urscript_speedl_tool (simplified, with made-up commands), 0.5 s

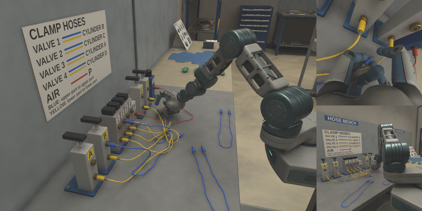R 14 588 1071, -58 67 47, 63 0 78, 16, tips 0 -18 157, 41 0 157, 0 17 157, 23 0 99. Base. Camera 606, 0 46 89, 100 1 0

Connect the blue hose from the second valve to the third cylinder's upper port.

speedl(in_tool([0.000, 0.000, 0.000, 0.00, 0.00, 0.00]), a=5)
rq_move(237)
set_thumb([0.000, 0.005, 0.000])
set_index([0.000, 0.000, 0.000])
set_middle([0.000, -0.003, 0.000])
set_ring([0.000, 0.000, 0.000])
set_base([0.000, 0.000, 0.000])
